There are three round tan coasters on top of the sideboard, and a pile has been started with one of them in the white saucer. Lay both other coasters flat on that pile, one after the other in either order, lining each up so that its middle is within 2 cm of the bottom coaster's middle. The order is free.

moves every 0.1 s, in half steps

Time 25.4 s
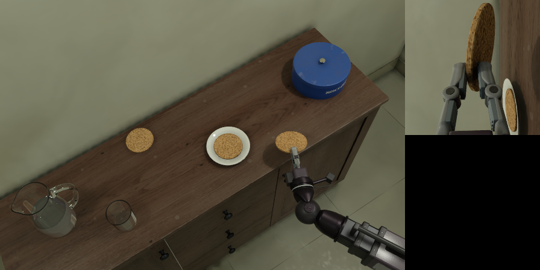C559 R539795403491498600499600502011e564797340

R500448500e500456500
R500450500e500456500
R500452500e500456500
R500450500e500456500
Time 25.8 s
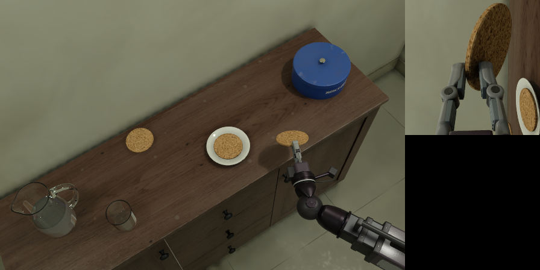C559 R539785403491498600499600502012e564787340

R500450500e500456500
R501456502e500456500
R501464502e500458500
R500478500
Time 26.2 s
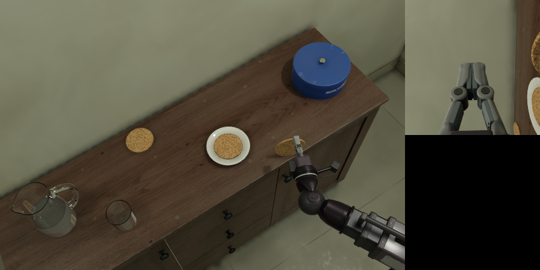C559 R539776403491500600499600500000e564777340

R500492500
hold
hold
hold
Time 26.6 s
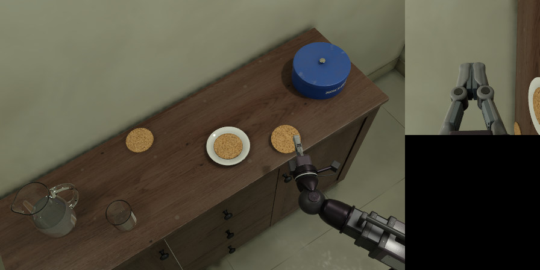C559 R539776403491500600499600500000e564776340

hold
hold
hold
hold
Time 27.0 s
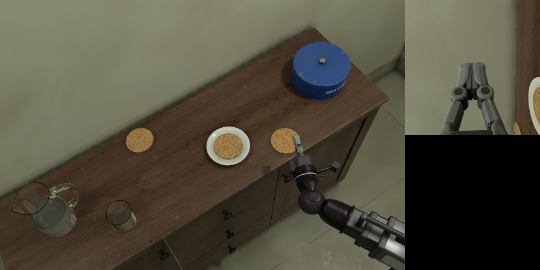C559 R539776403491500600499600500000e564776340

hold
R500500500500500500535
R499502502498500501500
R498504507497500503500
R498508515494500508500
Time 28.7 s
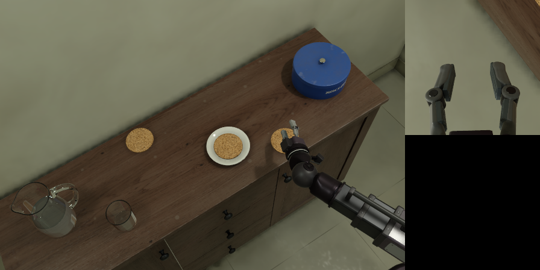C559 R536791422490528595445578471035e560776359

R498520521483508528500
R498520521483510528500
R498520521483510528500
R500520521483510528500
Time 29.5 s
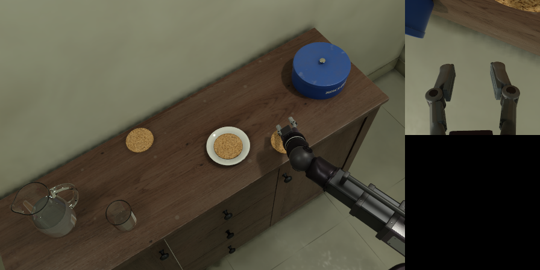C559 R536800431489547588414539468035e559776370

R497522518482514524500
R499522517480514524500
R499524517479516522500
R500524516479516520500
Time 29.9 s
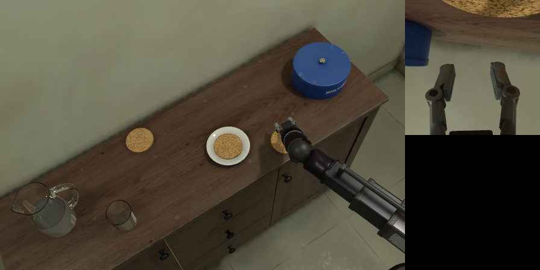C559 R535804434489555582406521473035e558776376

R499526517476516519500
R498528515473516516500
R498530515474514511500
R499532511473508508500
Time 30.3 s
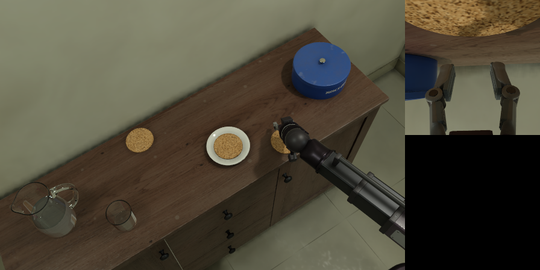C559 R535811438490570571401502484035e556776384

R500530508474504503500
R501524504479502498500
R501518502482502497500
R501512502487500499500
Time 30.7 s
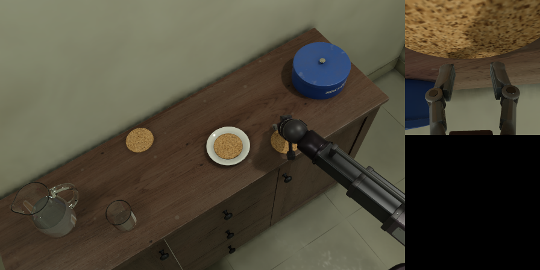C559 R535816438492581559401500486035e555776391

R501508502494500500500
R500504500498500499500
hold
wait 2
R501500498
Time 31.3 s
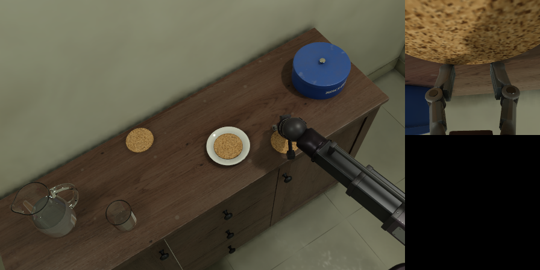C559 R535818439492582556401500486035e555776392

R502500493
R503498487
R503498481
R502500477
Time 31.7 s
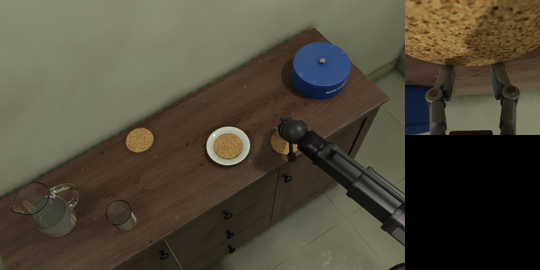C559 R535818436492582556401500486035e556776390

R504500476
R503500474
R503500472
R503500474
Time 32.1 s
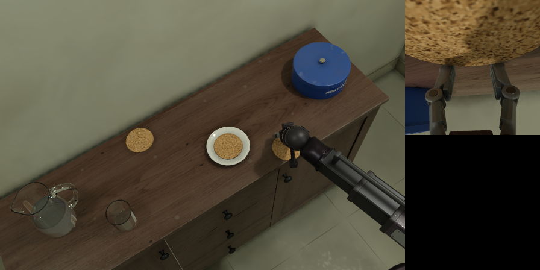C559 R536818430492582556401500486035e557776384

R506500476
R506500476
R504500478
R502500485
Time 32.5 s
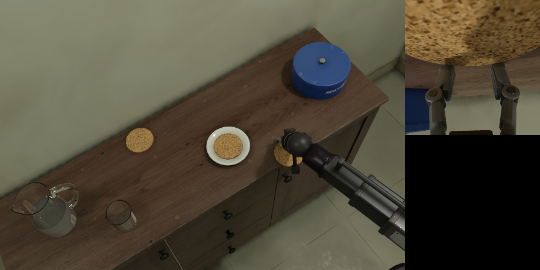C559 R537818425492582556401500486035e558776380

R500500492
R499500496
hold
hold
hold
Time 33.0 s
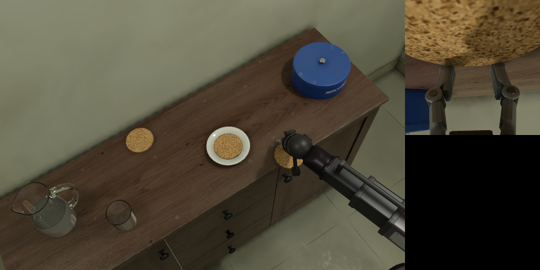C559 R537818424492582556401500486035e558776378

R500496500502500499500
R500494500504500501500
R501490502510498499500
R499486502514494498500
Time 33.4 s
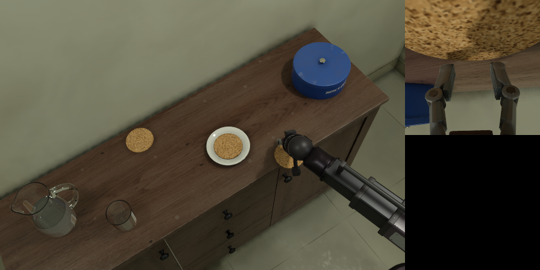C559 R537816424492579560401501485035e558776377

R498482501519490495500
R500478500520486490500
R499478498521482486500
R499478498520480484500
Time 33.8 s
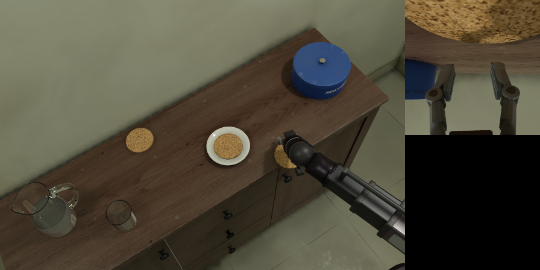C559 R537811424490570571404512474035e559776373

R499480496520478482500
R498478494519478480500
R500478492521480478500
R499478490521482478500
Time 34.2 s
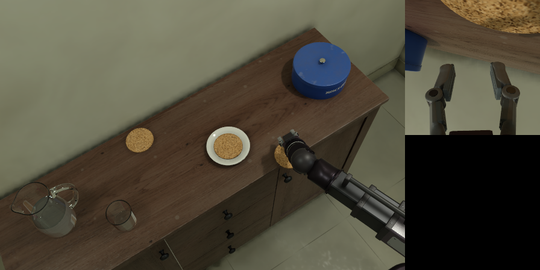C559 R537807423489561579413532463035e560776368

R499476490521482478500
R501476489521482478500
R503478487520482476500
R503478487518484476500
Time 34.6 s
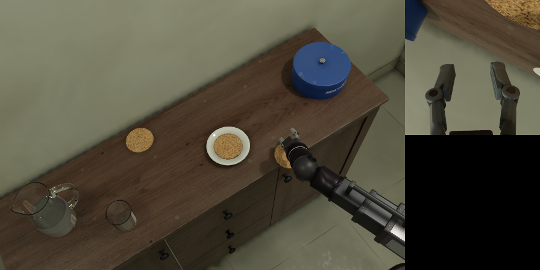C559 R537802420487551585426552458035e561776362

R502476485520486476500
R501476483520486474500
R501476483520486474500
R501476483520486474500
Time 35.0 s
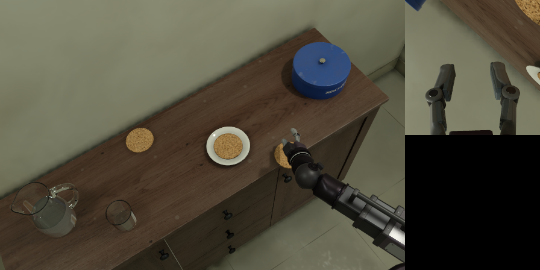C559 R537796417487540591443571460035e562776357

R503476481520488474500
R504474478520490474500
R504474476520490474500
R504472476522490473500
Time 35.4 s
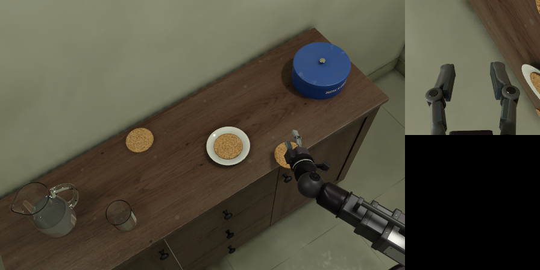C559 R538791412486529595462587468035e564776350

R505472474522492473500
R506470471522492473500
R505470467522494473500
R507468465522494475500
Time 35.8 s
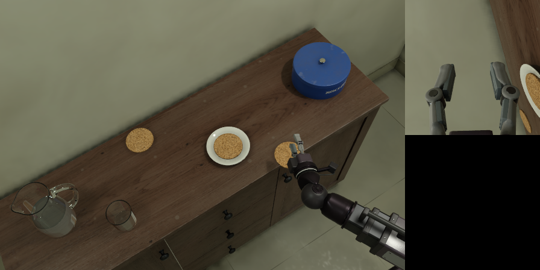C559 R539785406486518597480596479035e566776343

R508468462523496477500
R508468462521498480500
R507472465518498484500
R506478471516500489500
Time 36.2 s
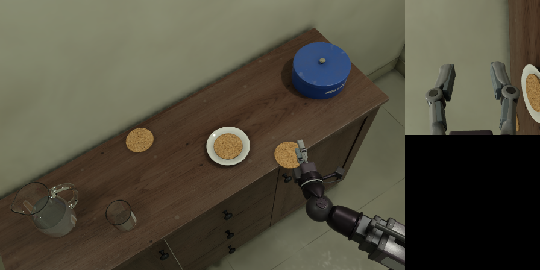C559 R541778398485505599495600494035e569776335

R505484480510500493500
R503490489507500496500
R501494496
hold
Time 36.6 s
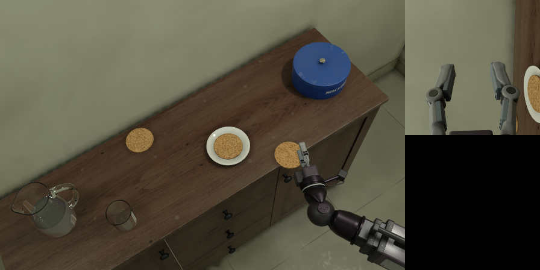C559 R541776395486500599499600500035e569776333

hold
hold
R500504500
R500512500e500512500
R500522500e500522500
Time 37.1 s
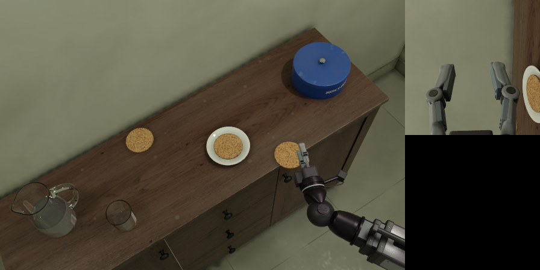C559 R541777395486500599499600500035e569777333

R500534500e500534500
R500546500e500540500
R500556500e500544500
R500556500e500544500
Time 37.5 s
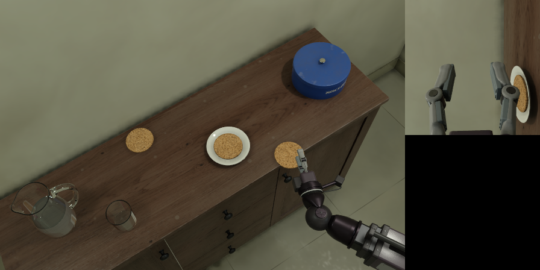C559 R541788395486501599499600498035e569786333

R500550500e500544500
R500550500e500544500
R500550500e500544500
R500550500e500544500
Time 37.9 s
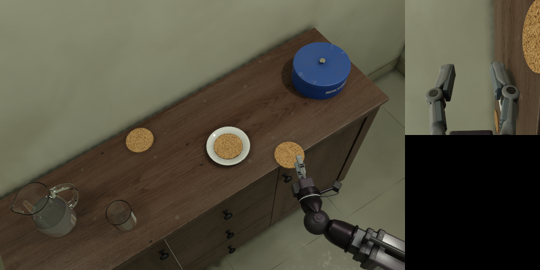C559 R541798395486502599499600498035e569796333

R500550500e500544500
R498550501e500544500
R498550501e500544500
R500550500e500544500
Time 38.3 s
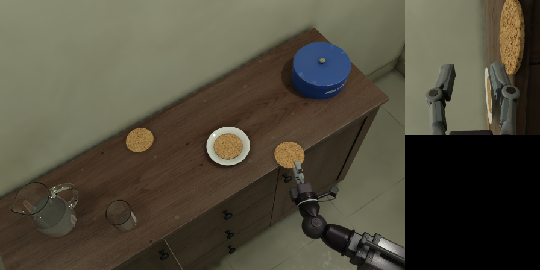C559 R541807395486502599499600498035e569806333

R500550500e502544499
R500550500e500544500
R500546500e500544500
R500536500e500544500
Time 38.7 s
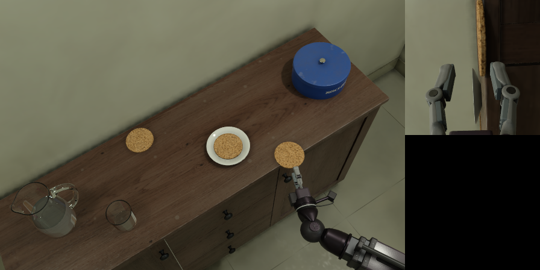C559 R541817395486501599499600499035e569816333

R500522500
hold
hold
hold
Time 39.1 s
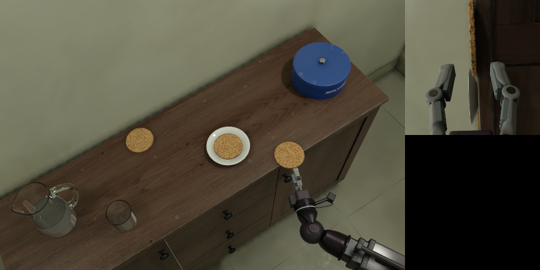C559 R541819395486500599499600500035e569819333

hold
R499502504
R499502511
R498500515
R497500519500500500493
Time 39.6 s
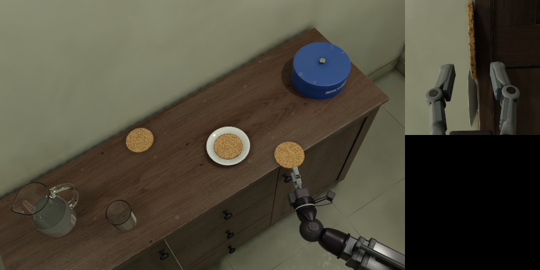C559 R541819396485500599499600500035e569819334

R498500523
R498500523500500500485
R496500522
R496502522500500500491
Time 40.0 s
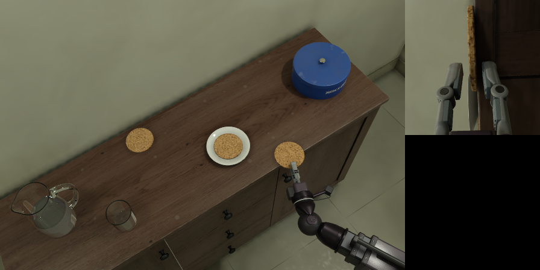C559 R540819401485500599499600500020e568819339

R499502517
R499500511
R499500504
hold
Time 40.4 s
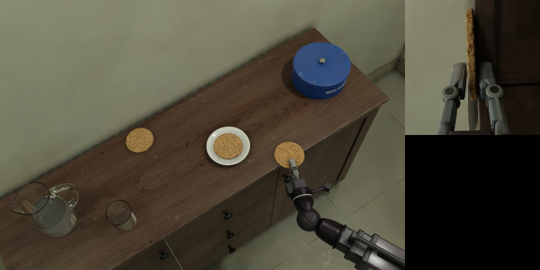C559 R540819404485500599499600499012e567819341

R500500500500500500495
hold
hold
R500500500500500500497
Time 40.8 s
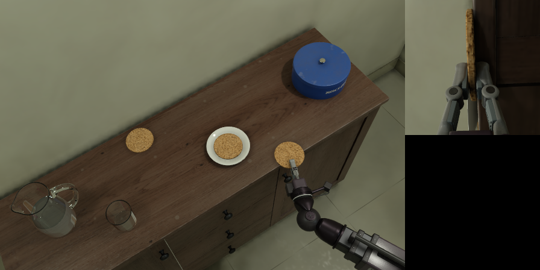C559 R540819404486500599499600499006e567819341

hold
hold
hold
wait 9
R500496500502500499500
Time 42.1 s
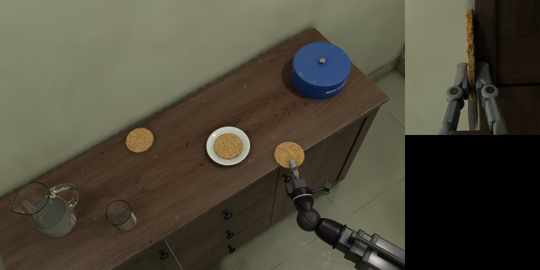C559 R540819404486500599499600499005e567819341

R500492500504500501500
R500488500506500500500
R500484500509500502500
R499482502511500501500
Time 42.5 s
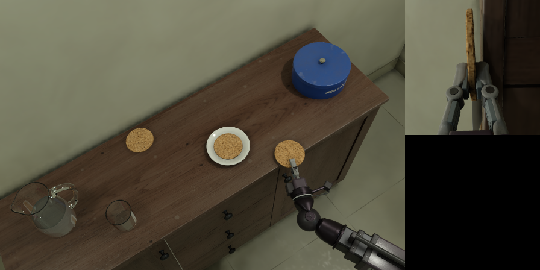C559 R540817404486497599499600503005e567819341

R499480502513500501500
R498482507511500501500
R499486513509500502500
R497490519507500502500
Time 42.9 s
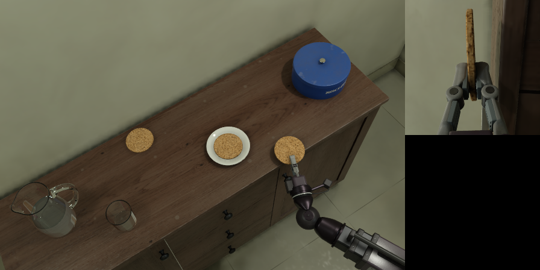C559 R540813406486488598498599512005e567819343

R498492521504500501500
R498496521
R499498517502500499500
R497498513
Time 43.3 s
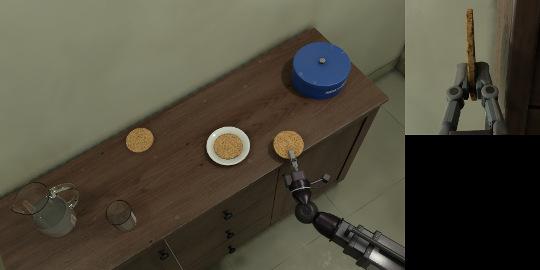C559 R539812410486486598498599514005e566819347

R498500509
R499500504
hold
hold
R500496500
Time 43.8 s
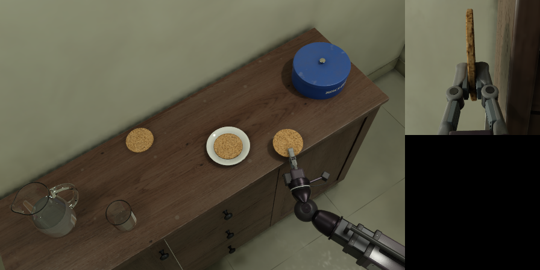C559 R539812411486486598498599514005e566819348

R500482500e500484500
R500464500e500466500
R500452500e500456500
R500452500e500454500
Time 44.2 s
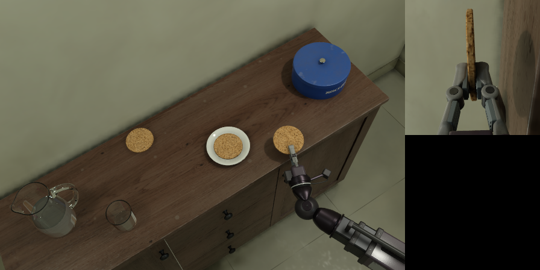C559 R539805411486485598498599514005e566813348

R500460500e500458500
R500472500e500472500
hold
hold
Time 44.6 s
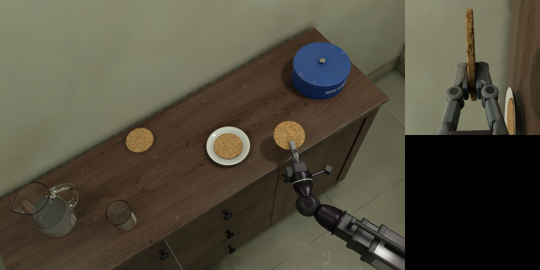C559 R539799411486486598498599514005e566807348

hold
hold
hold
R500494500
R500482500e500482500
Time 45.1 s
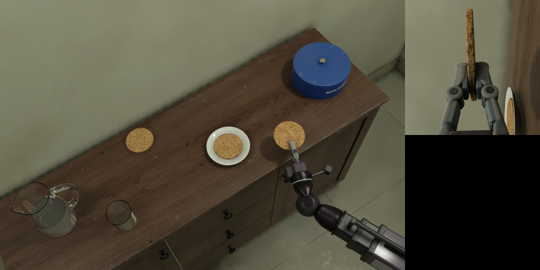C559 R539799411486486598498599514005e566807348

R500468500e500468500
R500456500e500460500
R500444500e501456502
R500442500e501456502
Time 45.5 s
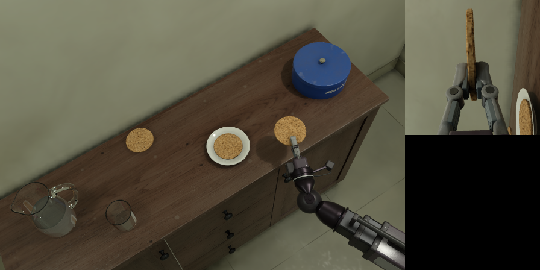C559 R539792411486485598497599515005e566798348

R500446500e501456502
R500450500e500456500
R500450500e500456500
R500450500e500456500
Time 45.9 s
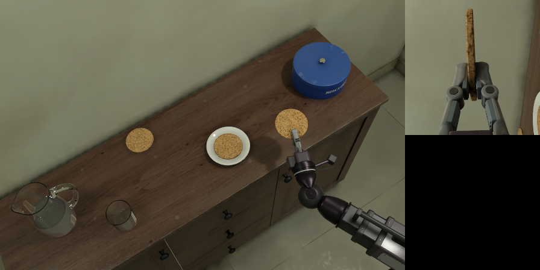C559 R539780411486484598497599516005e566788348

R500450500e500456500
R500452500e500456500
R500458500e500456500
R500470500e500466500
